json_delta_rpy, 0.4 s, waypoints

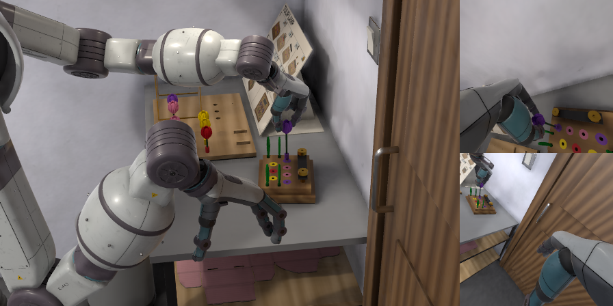R 418 -406 257, 0 0 -100, 100 0 0, 119, tips 21 -13 152, 30 130 154, 6 130 155. L 818 131 156, -3 20 -98, -98 -19 -1, 12, tips 21 -34 153, 23 -77 155, 9 -56 79. Base. Camera -42 -1424 1068, 36 80 -49, 90 -42 -3

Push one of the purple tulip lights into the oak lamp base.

{"left": {"position": {"x": 0.1, "y": -0.1, "z": -6.7}, "rotation": {"roll": 0.0, "pitch": -0.1, "yaw": 0.1}, "grip": 0.00, "thumb": {"thumb_x": 1.1, "thumb_y": -9.7, "thumb_z": -2.0}, "index": {"index_x": 1.2, "index_y": 8.8, "index_z": -2.3}, "middle": {"middle_x": 0.0, "middle_y": 0.0, "middle_z": -0.1}}, "base": {"forward": 0.0, "left": 0.2, "turn_left": 0.0}}
